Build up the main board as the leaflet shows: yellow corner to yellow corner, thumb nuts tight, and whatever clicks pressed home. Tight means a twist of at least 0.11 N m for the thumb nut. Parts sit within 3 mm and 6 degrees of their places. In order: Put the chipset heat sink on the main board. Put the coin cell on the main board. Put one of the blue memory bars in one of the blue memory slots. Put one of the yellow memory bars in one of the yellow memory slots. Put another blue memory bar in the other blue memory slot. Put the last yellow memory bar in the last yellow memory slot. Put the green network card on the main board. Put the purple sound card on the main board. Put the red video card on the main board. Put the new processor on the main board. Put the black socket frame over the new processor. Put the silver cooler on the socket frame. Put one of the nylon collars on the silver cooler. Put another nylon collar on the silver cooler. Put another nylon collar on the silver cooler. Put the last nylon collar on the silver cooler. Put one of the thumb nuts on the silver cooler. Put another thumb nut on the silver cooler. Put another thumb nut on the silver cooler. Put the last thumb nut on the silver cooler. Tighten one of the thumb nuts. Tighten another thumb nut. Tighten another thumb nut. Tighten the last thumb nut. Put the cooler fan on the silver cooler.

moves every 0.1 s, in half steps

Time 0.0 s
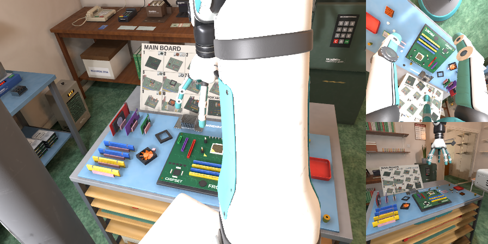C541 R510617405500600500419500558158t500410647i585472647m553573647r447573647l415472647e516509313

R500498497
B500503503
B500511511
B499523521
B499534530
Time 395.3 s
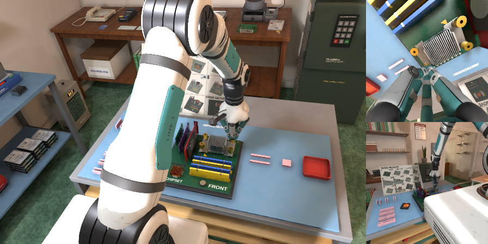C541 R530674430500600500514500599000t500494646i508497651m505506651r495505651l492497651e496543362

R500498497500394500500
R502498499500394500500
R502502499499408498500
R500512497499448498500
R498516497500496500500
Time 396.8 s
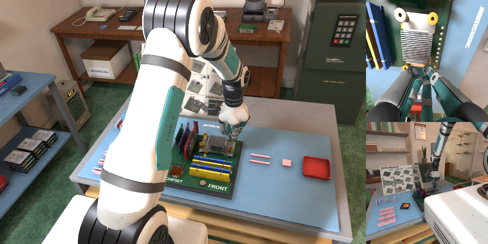C541 R530676430500600500595500531000t500494646i508496651m505505651r496505651l492497651e496544363

R499512496500608500500
R498512494500608500500
R500512493500608500500
R501512494500608500500
R499512496500608500500
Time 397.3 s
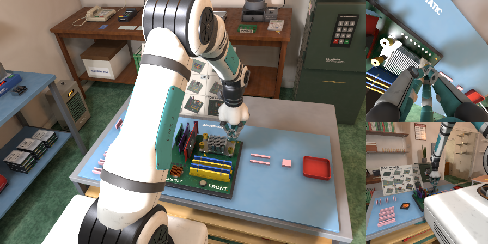C541 R530676430501600500577500437000t500494646i508496651m505505651r496505651l492497651e496544363

R499512496498608501500
R499512496498608501500
R501512494500610500500
R499512496500608500500
R499512496500588500500
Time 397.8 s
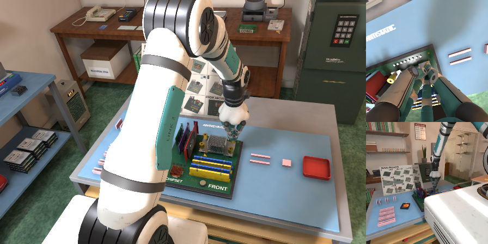C541 R530676431501600500490500400000t500494646i508496651m505505651r496505651l492497651e496544363

R499512496500546500500
hold
R499512496498504501500
hold
hold
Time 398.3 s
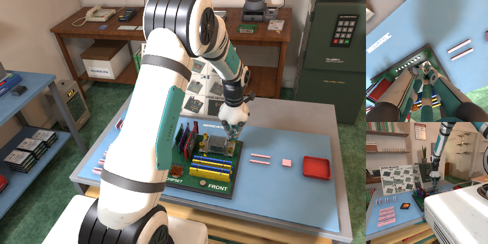C541 R530676431500600500478500402000t500494646i508496651m505505651r496506651l492497651e496544364

R499498496
R500488497
R502484499
R500486497502494499500t500523483i460514468m475467469r524467470l540514469
R499492496500456500500t500516488i469511477m482476480r519475478l530511479
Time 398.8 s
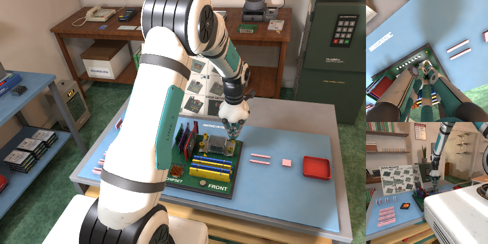C541 R530674430501600500484500401000t500494646i508496651m505505651r495505651l492496651e496543362

R500496497500418500500t500501496i490504490m494493491r506493491l510504490
R502498499500400500500t500489501i509498497m505508498r495507496l492498497
R500498497500396500500t500489501i509498496m505508496r493511498l491498496
R500498497500396500500m505508498r494509499
R500498497501396502500m503505499r497505500
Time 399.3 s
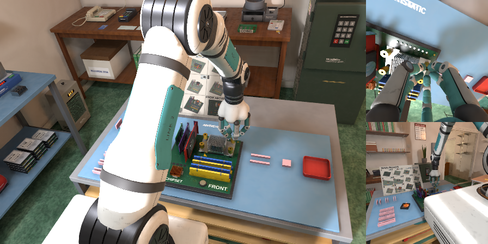C541 R530673430501600500571500430018t500483647i516495647m510513647r489515648l484495647e496543362

R500498497498416501500t500505500i495502500m497495500r504494499l506502500
R500500497500458500500i495502500m496495500r505494499l506502500
R500502497i494502499r504494499l506502499
R500504497t500505500i494502499m496495499r504495499l507502499
R499504498500500500500t500505500i494502499m495494501r504495500l507503500
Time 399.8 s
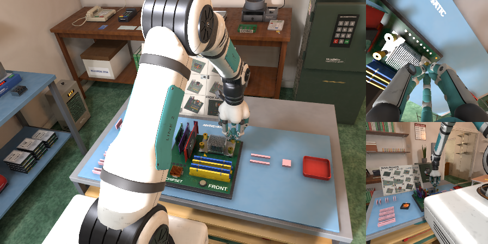C541 R530674430500600500588500452007t500488647i512496647m507509648r493509648l489496648e496543362

R499506498t500506499m495493501r505494501l508503501
R500506497t500507499i492503501r505493501l508503500
R500504497t500508496i489504495m491488494r508489493l513504494
R500504497t500517490i478507484m483476484r516478483l527509484
R499508498t500525482i467511470m475466472r523467472l539513472
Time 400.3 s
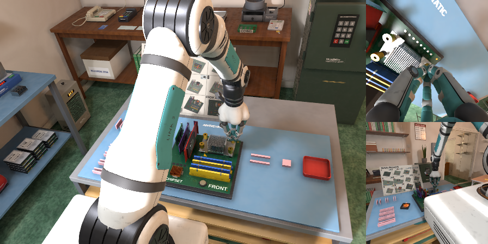C541 R530676430500600500588500453001t500491648i509497649m505507651r495507650l492497651e496544363

R499510496t500527480i464512467m473464467r525465468l542514468
R499518496t500526481i465511469m474464467
R498524494l541514467
R497530492l541514467
R497534492
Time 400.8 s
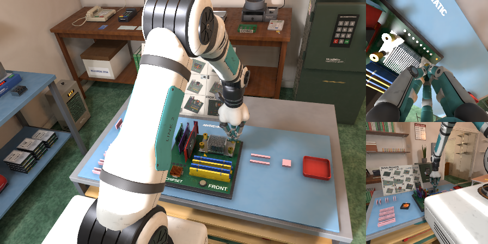C541 R530676430501600501588499452000t500492647i508497648m505505651r496506650l493497651e496544363

hold
Rr524466468
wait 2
R497544492
R497552492498502501500
R497552492497520502500
